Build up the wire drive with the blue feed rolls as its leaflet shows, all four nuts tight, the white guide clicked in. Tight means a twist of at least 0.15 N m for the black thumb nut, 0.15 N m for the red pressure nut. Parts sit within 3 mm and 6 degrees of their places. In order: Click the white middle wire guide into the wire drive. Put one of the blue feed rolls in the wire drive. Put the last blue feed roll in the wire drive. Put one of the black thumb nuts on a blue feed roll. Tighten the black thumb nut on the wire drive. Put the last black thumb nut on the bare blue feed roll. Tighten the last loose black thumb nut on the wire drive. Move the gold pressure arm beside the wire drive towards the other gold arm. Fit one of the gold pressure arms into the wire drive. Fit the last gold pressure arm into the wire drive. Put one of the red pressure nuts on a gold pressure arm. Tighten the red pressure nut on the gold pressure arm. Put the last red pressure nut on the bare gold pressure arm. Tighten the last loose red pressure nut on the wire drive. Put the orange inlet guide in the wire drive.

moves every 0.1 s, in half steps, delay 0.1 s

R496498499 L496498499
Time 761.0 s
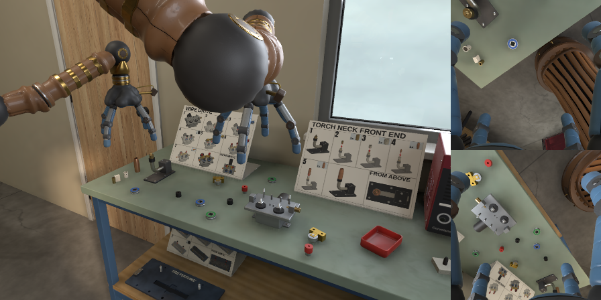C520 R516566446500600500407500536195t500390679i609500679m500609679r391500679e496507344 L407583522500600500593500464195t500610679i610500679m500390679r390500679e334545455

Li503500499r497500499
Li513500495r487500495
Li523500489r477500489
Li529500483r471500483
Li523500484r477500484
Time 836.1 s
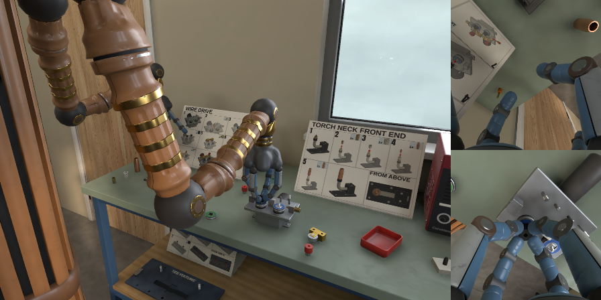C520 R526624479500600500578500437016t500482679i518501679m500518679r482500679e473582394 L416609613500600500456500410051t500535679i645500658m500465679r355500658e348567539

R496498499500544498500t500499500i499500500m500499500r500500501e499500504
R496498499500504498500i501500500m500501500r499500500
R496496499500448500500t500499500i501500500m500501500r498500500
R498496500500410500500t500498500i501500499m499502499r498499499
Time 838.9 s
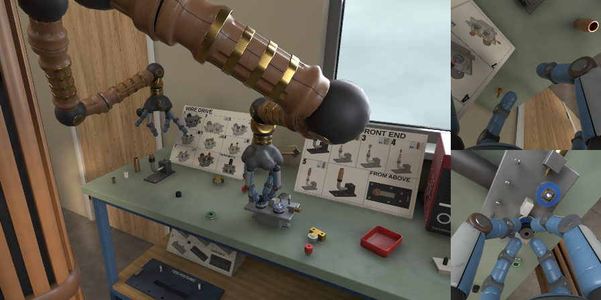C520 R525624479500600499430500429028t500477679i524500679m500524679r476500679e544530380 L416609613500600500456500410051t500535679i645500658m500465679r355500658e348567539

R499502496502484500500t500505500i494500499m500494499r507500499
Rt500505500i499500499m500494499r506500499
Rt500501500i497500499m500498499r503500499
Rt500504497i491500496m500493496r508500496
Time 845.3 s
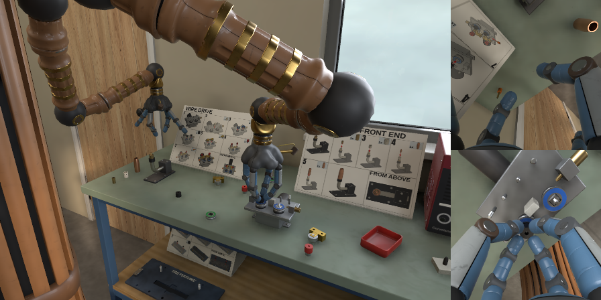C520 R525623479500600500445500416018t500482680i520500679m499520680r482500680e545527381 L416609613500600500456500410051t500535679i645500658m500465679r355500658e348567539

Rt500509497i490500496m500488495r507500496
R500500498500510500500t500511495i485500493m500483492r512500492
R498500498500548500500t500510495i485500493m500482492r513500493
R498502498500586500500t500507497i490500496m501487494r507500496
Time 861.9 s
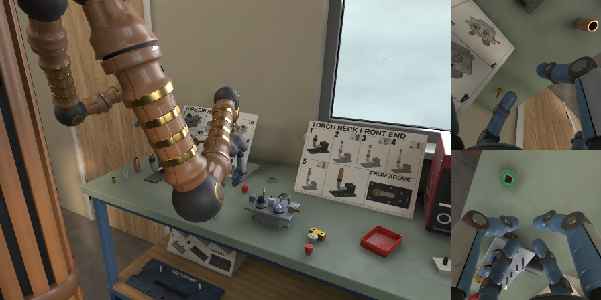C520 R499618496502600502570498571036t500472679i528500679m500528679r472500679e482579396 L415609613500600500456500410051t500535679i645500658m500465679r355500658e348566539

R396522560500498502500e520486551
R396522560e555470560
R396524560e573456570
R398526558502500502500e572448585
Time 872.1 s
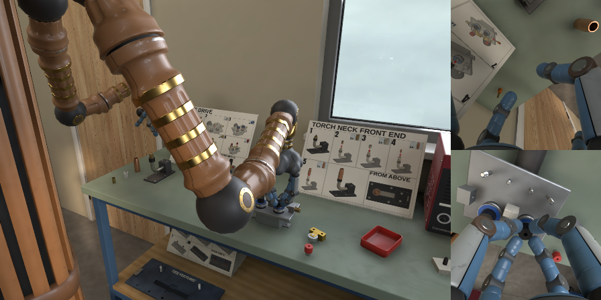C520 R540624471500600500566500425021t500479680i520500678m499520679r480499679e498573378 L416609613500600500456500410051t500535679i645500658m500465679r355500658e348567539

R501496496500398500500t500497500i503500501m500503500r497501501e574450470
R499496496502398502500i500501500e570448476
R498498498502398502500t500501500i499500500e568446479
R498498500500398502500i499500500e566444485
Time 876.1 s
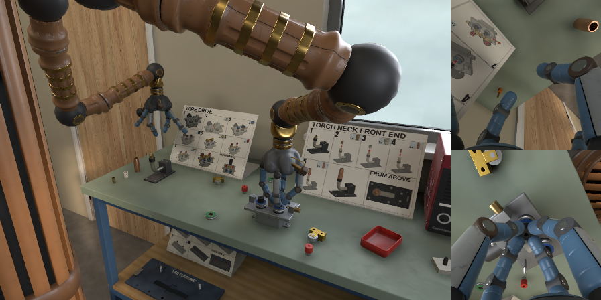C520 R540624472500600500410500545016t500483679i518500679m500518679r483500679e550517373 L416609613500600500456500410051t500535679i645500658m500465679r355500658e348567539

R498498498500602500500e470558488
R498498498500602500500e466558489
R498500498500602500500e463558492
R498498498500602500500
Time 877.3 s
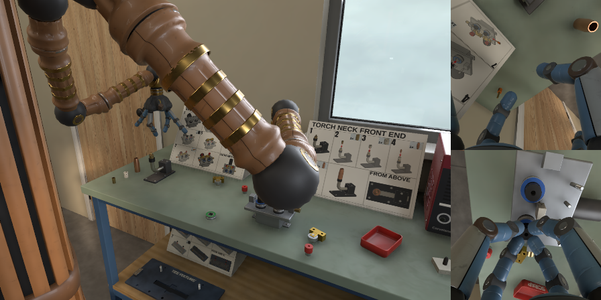C520 R540624471499600500595501530015t500483679i518500678m500518679r483500679e520557369 L416609613500600500456500410051t500535679i645500658m500465679r355500658e348567539

R500500498500602498500e437550528
R500500498498600498500e438546532
R500500498498588500500e446538532
R498500498500574498500t500508496i490501495m500488494r511500494e456530526
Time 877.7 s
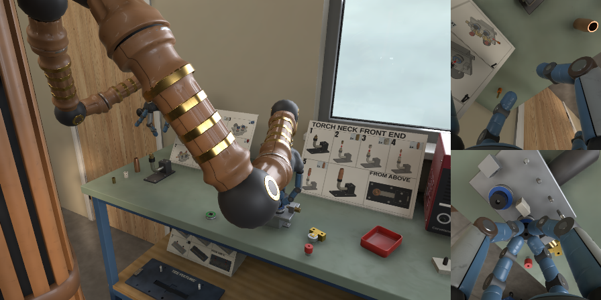C520 R540624471499600500593501463015t500483679i517500678m499518679r483499679e506568374 L416609613500600500456500410051t500535679i645500658m500465679r355500658e348567539

R498500498500554498500t500503498i497500498m500496498r504500498
R498498498500528498500t500499500i501500500m500501500r499500500
R500498498500474498500t500499500i501500500r499500500
R500496498500422500500t500498500i501500500m500501500r498500500e556466477
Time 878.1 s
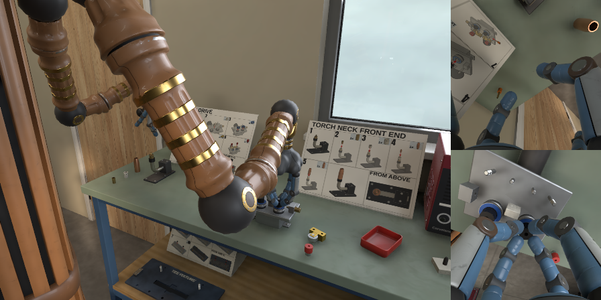C520 R540624471500600500562500422018t500482679i519500679m500519679r482500679e498573378 L416609613500600500456500410051t500535679i645500658m500465679r355500658e348567539

R500494498500400500500t500498500i502500500m500502500r498500500e574452470
R501496496500396500500t500495499i505500499m501505499r495500499e573448472
R499498496500396500500i504500500e570446476
R498498498502398502500t500497500m501503500r497501500e570444480
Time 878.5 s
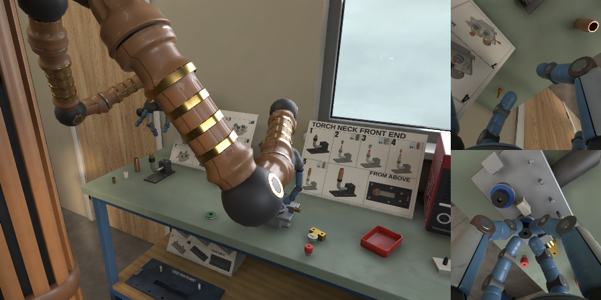C520 R540623471501600500595499469022t500479679i520500678m499521679r479499679e511565372 L416609613500600500456500410051t500535679i645500658m500465679r355500658e348567539

R498498498502398502500e566442485
R498498498500396502500e563440491
R498496498500396502500e560438496
R500496498500398502500e557438500
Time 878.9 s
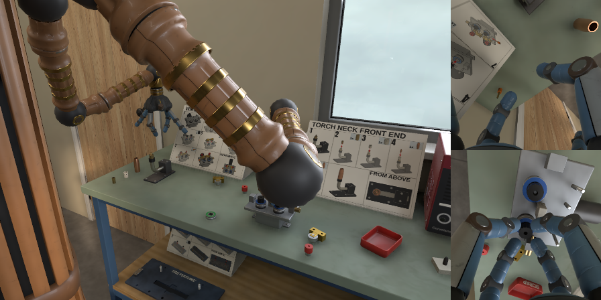C520 R540623472501600500584499554029t500476679i524500678m500524679r476500679e525552368 L416609613500600500456500410051t500535679i645500658m500465679r355500658e348567539

R501498496500400502500e553438503
R498500498502398502500e550438506
R498498498502398502500e545438509
R500498498500400502500e542440513
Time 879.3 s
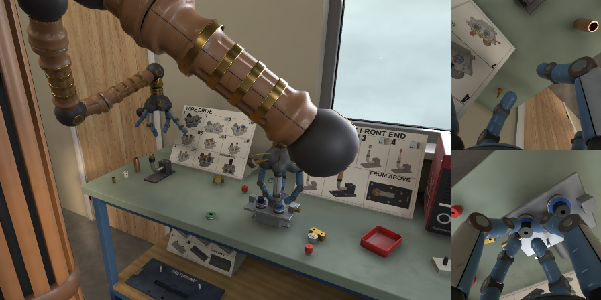C520 R540623472500600500521500598029t500476679i524500678m500524679r476500679e537538368 L416609613500600500456500410051t500535679i645500658m500465679r355500658e348567539

R498498498500398500500e539442516
R498498498500398500500e536444516
R498498498500398502500e533444519
R499498496500400502500e530446523
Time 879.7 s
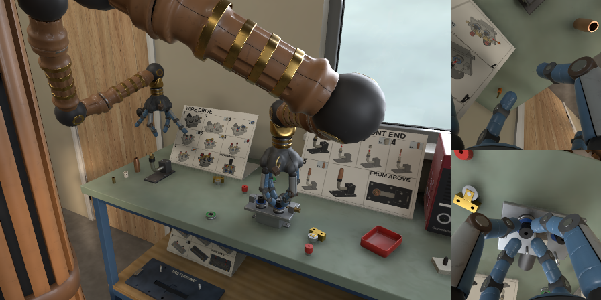C520 R540623472501600500445501584029t500476679i524500678m500524679r476500679e546525371 L416609613500600500456500410051t500535679i645500658m500465679r355500658e348567539

R500498498502400500500e528446522
R500498498502398500500
R498498498500398500500
R498498498500400502500
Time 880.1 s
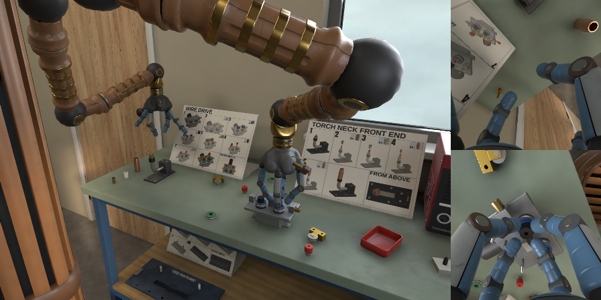C520 R540623472500600500402500520029t500476679i524500678m500524679r476500679e552513375 L416609613500600500456500410051t500535679i645500658m500465679r355500658e348567539

R500498498500400502500
R500498498500402500500e516454530
R498498498500404500500e514454531
R498500498500406500500t500502500i499500501m500498500r502500500e510460531
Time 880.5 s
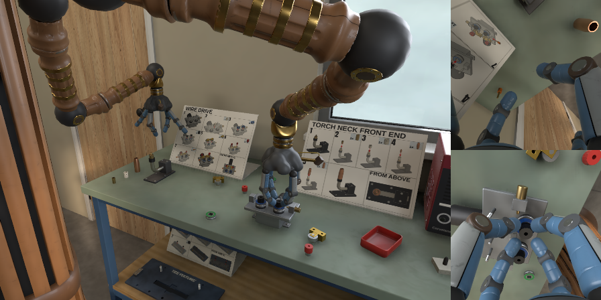C520 R540623471500600500416500446029t500476679i524500678m500524679r476500679e556502381 L416609613500600500456500410051t500535679i645500658m500465679r355500658e348567539

R498502498500426500500t500506500i496500501m500494500r505500500
R498502498500454500500i495500500
R498502498502478500500t500506500i494500500m500494500r505500500
Rt500506500i494500500m500494500r505500500
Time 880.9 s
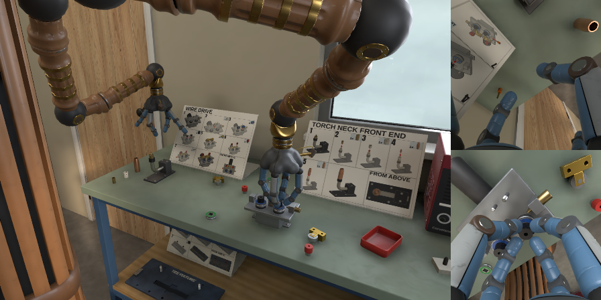C520 R540624471500600500457500410020t500480679i521500679m500520679r479500679e557496386 L416609613500600500456500410051t500535679i645500658m500465679r355500658e348567539

Rt500501499i499500499m500499499r505500500
R498500498500500500500t500504497i494500496m500494496r505500497
Rt500508495i489500494m500488493r510500494
R500500498500504500500t500510494i486500492m500485492r512500492
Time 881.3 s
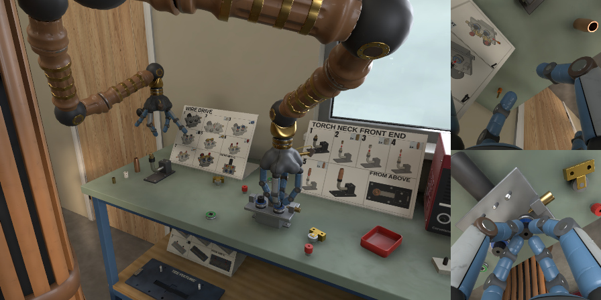C520 R540624471500600500460500408018t500482680i519500680m500519680r481500680e557495386 L416609613500600500456500410051t500535679i645500658m500465679r355500658e348567539

R500498498500536500500t500510495r512500493
R498498498500574500500r512500493
R498498498500594500500t500510495i486500493m500484492r514499493e490540478
R499498496500600500500i485500492r514499492e488542477
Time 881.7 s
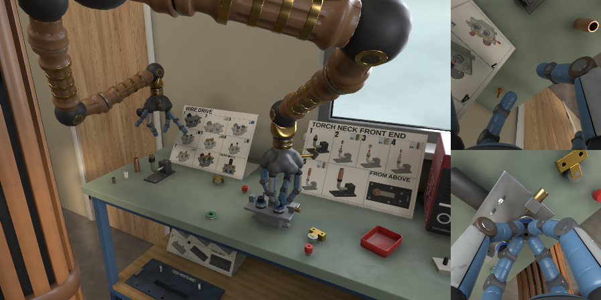C520 R540624471500600500436500423016t500483679i518500678m500518679r482500678e556499384 L416609613500600500456500410051t500535679i645500658m500465679r355500658e348567539

R498498498500600500500e486544477
R498500498500600500500i486500492r514500492e482548478
R498500498500598500500e480550479
R498500498500598500500e479550481
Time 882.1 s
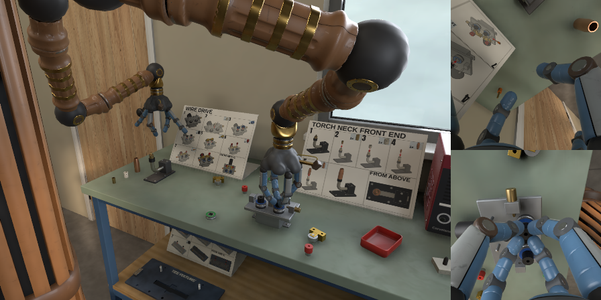C520 R539624471500600500402500480015t500483679i517500679m500518679r483500678e553509378 L416609613500600500456500410051t500535679i645500658m500465679r355500658e348567539

R498500498500600498500
R498500498500602498500
R498500498500604500500
R500500498500604500500e470556488
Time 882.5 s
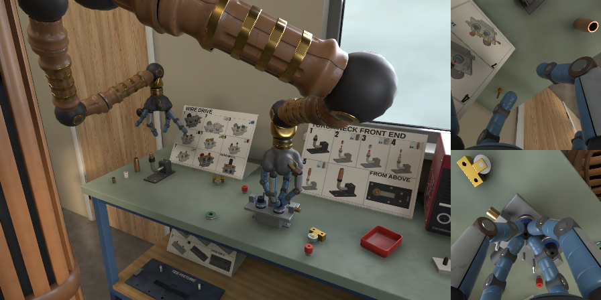C520 R539624472500600500422500562015t500483679i517500678m500518679r483500678e548520372 L416609613500600500456500410051t500535679i645500658m500465679r355500658e348567539

R500500498500604500500e469554492
R498500498500604500500e463558492
R498500498500604500500e458560493
R498498498500604500500
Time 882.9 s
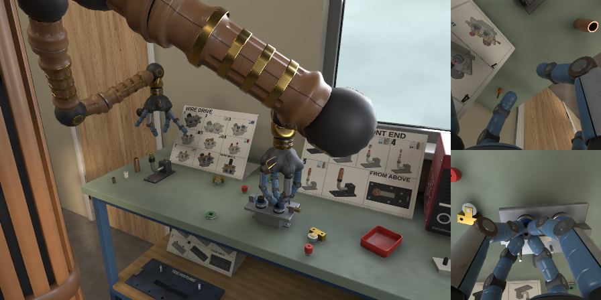C520 R540624472499600500491500600015t500483679i517500678m500518679r483500678e540533368 L416609613500600500456500410051t500535679i645500658m500465679r355500658e348567539

R498498498498604498500
R498500500498604498500t500508496i490501495m500488494r509500495
R498500500500604500500t500505497i494501497m500492495r505499497e447558507
R498500500500604500500e447556511
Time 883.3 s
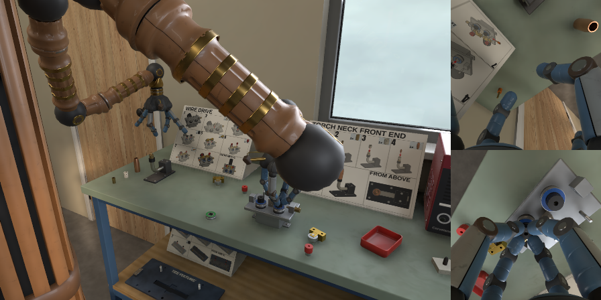C520 R540623472500600500557500582015t500483679i517500678m500517679r484500678e529548368 L416609613500600500456500410051t500535679i645500658m500465679r355500658e348567539

R498500500500604498500e443558517
R498500498500604498500m500492496e439558520
R498500498500604498500e436554523
R500500498500604498500e435550529
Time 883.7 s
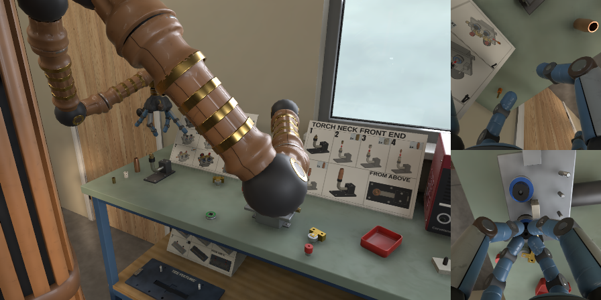C520 R540623471499600500600501505015t500483679i518500679m500518679r483500678e516560370 L416609613500600500456500410051t500535679i645500658m500465679r355500658e348567539

R500500498498596500500r505500498e440544532
R500500498498584500500e448536532
R498500498498568498500t500503499i496500499m500496498r503500499e460526524
R498500498500548498500t500501500i499500500m500499500r501500500e472516517
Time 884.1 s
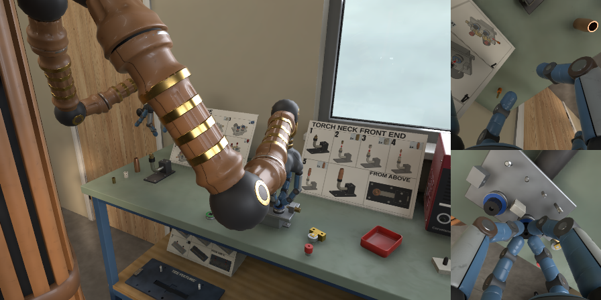C520 R540623471499600500578501437015t500483679i517500679m500517679r483500678e502571376 L416609613500600500456500410051t500535679i645500658m500465679r355500658e348567539

R500500498500508498500t500499500i501500500m500501500r499500500e497502504
R500498498500450498500t500498499i501500499m500502499r498500499e536480485
R500498498500410498500t500498499i502500499m500502499r497500499e563462472
R501496496500398500500t500497500i503500500m500503500r497500500e572452470
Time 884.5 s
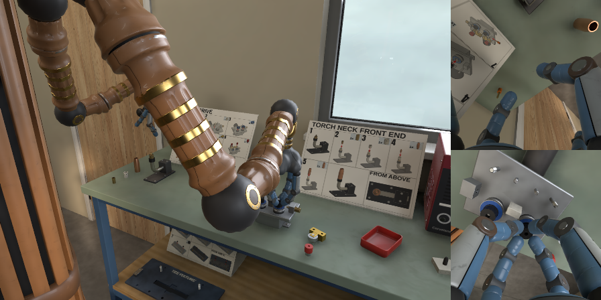C520 R540623471500600500575500434018t500481679i519500679m500519679r482500678e501571376 L416609613500600500456500410051t500535679i645500658m500465679r355500658e348567539

R501496496500396502500t500495500i505500500m500504500r495500500e573446474
R498496498502394502500m500504500r497500501e570444478
R498498498502396502500r497500501e567442481
R498498498502396500500e566440487
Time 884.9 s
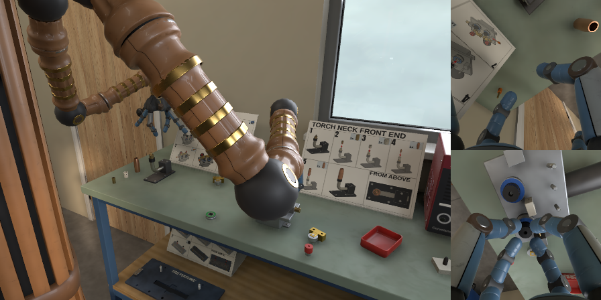C520 R540623471500600500600500506027t500476678i523500678m500523678r477500678e516560370 L416609613500600500456500410051t500535679i645500658m500465679r355500658e348567539

R498498498500396502500e563438493
R498498498500396502500e560438498
R500498498502398502500e555438501
R500498498502398502500e551438502
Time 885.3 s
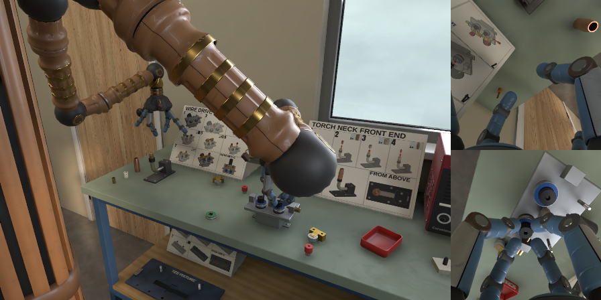C520 R540623472501600499566500575029t500476678i524500678m500524678r476500679e530547368 L416609613500600500456500410051t500535679i645500658m500465679r355500658e348567539

R498498498500398502500e547438508
R499498496500398500500e545440511
R500496498500398500500e542440513
R498496498500400502500e538442516
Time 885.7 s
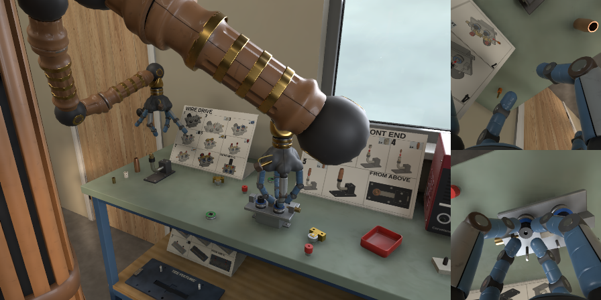C520 R540623472501600500493500600029t500476678i524500678m500524678r476500679e540533369 L416609613500600500456500410051t500535679i645500658m500465679r355500658e348567539

R498498498500400502500e535442519
R498498498502398502500e530444521
R500498498502398502500e528446522
R500498498500398500500e525448526
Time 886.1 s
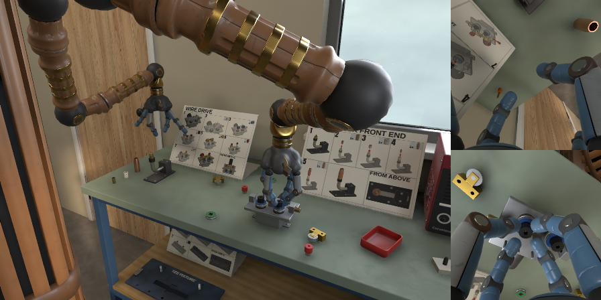C520 R539623472500600500424500565029t500476678i524500678m500524678r476500679e548520372 L416609613500600500456500410051t500535679i645500658m500465679r355500658e348567539

R498498498500398500500e523450527
R498498498500400500500e521452527
R498498498500400500500e519454528
R498498498500402502500e516456530
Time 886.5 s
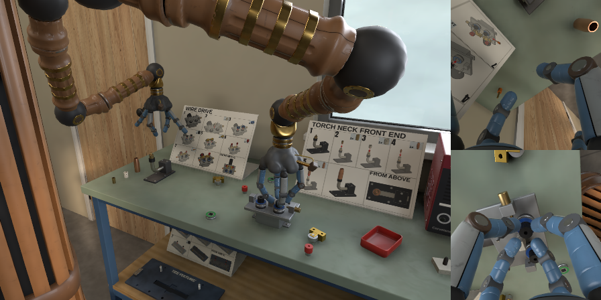C520 R539623471500600500400500493029t500476678i524500678m500524678r476500679e554508378 L416609613500600500456500410051t500535679i645500658m500465679r355500658e348567539

R500498498500404500500e514458530
R500500498502404500500e510460529
R500500498502410500500t500503500i497500500m500497500r503500500
R500502498500436500500t500504500i496500500m500496500r504500500
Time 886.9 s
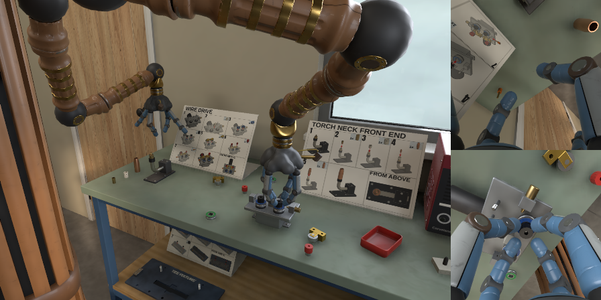C520 R540623471500600500433500426029t500476678i524500678m500524678r476500679e557498384 L416609613500600500456500410051t500535679i645500658m500465679r355500658e348567539

R498504498500464500500m500496500r505500500
R498500498t500504500i496500500m500496500r505500500
R499498496500498500500t500504500i496500500m500496500r505500500
R499498496500500500500t500504500i496500500m500495500r501500500
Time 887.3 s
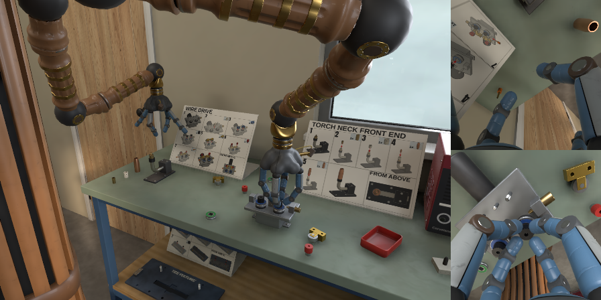C520 R540624471500600500460500408021t500480678i520500679m500521679r480500679e557495386 L416609613500600500456500410051t500535679i645500658m500465679r355500658e348566539

Rt500499500i498500500m500501500
R500500498500512500500t500503498i495500497m500495497r507501496
R500500498500552500500t500506496i490500494m500490494r513501493
R498500498500586500500t500507497r513500494
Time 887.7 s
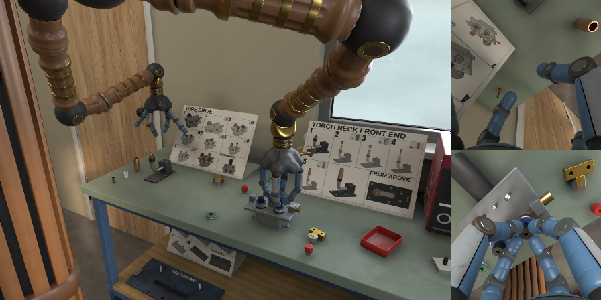C520 R540624471500600500457500410018t500482678i518500679m500519679r481500679e557495386 L416609613500600500456500410051t500535679i645500658m500465679r355500658e348566539

R498500498500598500500t500504498i494501496m499492496r510499495e488542477
R498500498500598500500t500502499i495502497m498493497r508499496e488542479
R498500498500598500500m498494497e486546479
R498500498500600500500e482550478
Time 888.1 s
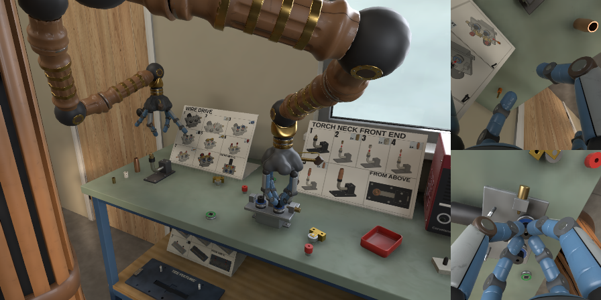C520 R539624471500600500409500459015t500483678i517499678m501518678r482500679e555504380 L416609613500600500456500410051t500535679i645500658m500465679r355500658e348566539

R498500498500600498500e480550479
R498500498500600498500t500503498i495501498e479552481
R498500498500600500500e477554483
R498500498500602500500t500503499e473556482
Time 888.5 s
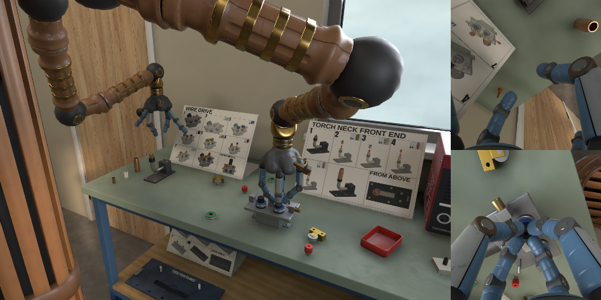C520 R539623472500600500406500534015t500483678i517500678m500518678r483500679e551515375 L416609613500600500456500410051t500535679i645500658m500465679r355500658e348567539

R498502498500604500500e468558485
R498502498500604500500e466560487
R498502498500604500500e463560490
R498502498500604498500
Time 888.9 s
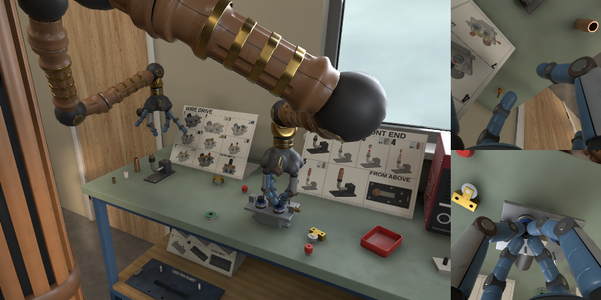C520 R540623472499600500459500591013t500484677i517500678m500517678r483499678e544527370 L416609613500600500456500410051t500535679i645500658m500465679r355500658e348567539

R498502498498604498500
R498502500500604500500r506500497
R498502500500604500500m500495498e453560502
R498502498500604500500e452558506
